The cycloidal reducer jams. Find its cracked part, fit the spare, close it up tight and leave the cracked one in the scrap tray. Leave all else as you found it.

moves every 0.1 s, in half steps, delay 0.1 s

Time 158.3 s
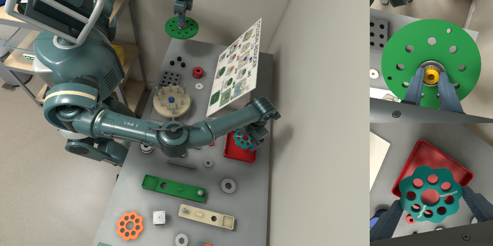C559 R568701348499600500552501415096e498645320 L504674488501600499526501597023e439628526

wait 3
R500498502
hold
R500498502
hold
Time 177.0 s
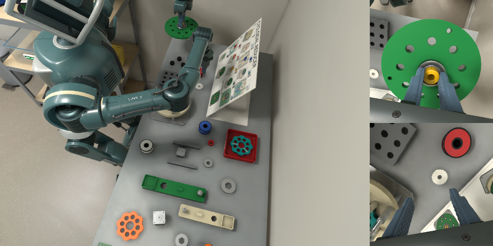C559 R525699429499600500577501563058e498644360 L504674488501600499525500597023e439628526

R507560507503484496500
R502522500502494498500
hold
R500500500
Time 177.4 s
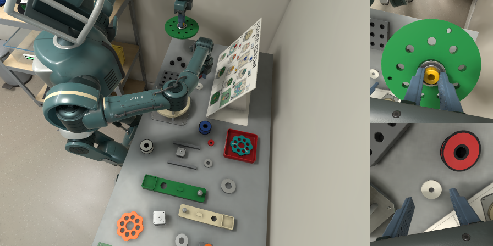C559 R527712432500600500568500573058e497651363 L504673488501600499526501597023e439628526

R502504500500500498492
R502524498
R500544498
R500544498
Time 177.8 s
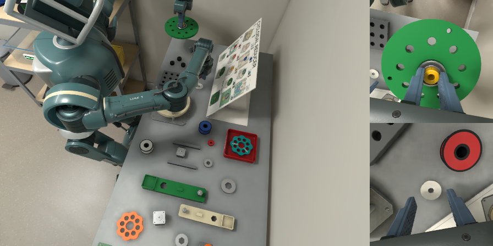C559 R527714432500600500568499573050e497652363 L504674488501600499526501597023e439628526

R500532500
R498516500
hold
R500500500
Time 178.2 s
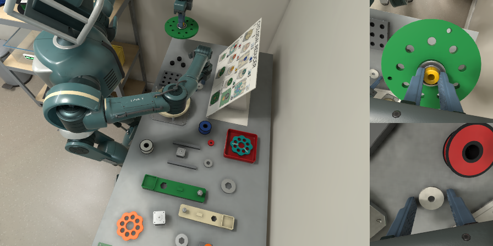C559 R527722432500600500568500573050e497656364 L504674488501600499525501597023e439628526

hold
R500500500500500500485
hold
hold
hold
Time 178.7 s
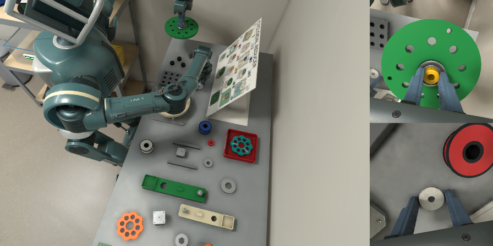C559 R527722432500600500568500573040e497656364 L504674488501600499525501597023e439628526

hold
R500500500500500500495
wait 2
R500466500
R498430500
R495410493
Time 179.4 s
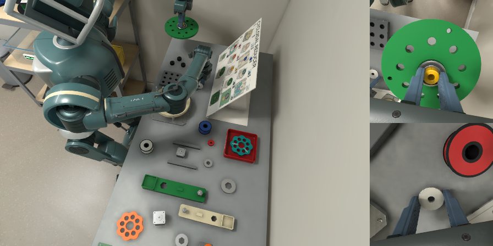C559 R527719432500600500568499573039e497655363 L504674488501600499525501597023e439628526

R488406487
R473412474
R459420459
R448434447
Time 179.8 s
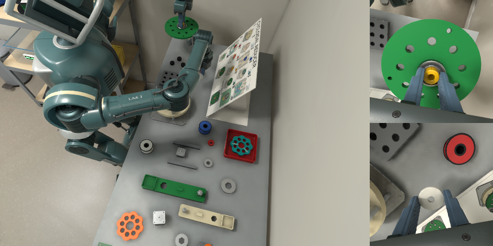C559 R524699429501600500568499573039e499644358 L504674488501600499526501597023e439628526

R439448439
R432468431
R429486428e497482422
R425496426e494490427
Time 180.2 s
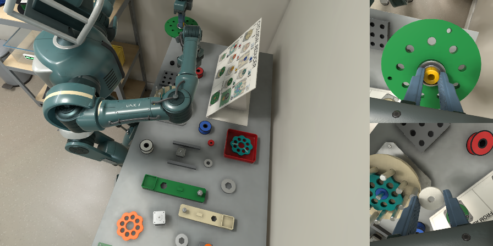C559 R511687416501600501568499573039e500637341 L504674488501600499526501597023e439628526

R425504428e492500429
R440526441
R459544459
R480534480
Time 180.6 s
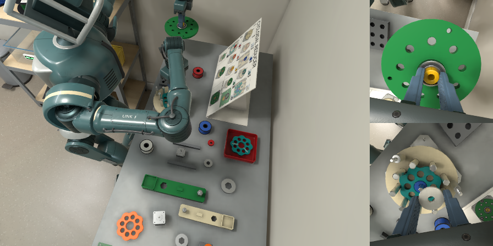C559 R496689401501600501568499573039e499637326 L504673488501600499526501597023e439628526

R493514494
hold
hold
R502514500
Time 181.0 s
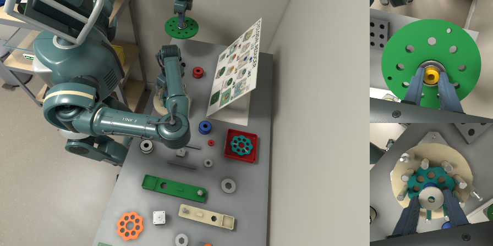C559 R493693398500600500568500573039e498639324 L504674488501600499525501597023e439628526

R502528500
R500528500
R500522500
R500520500
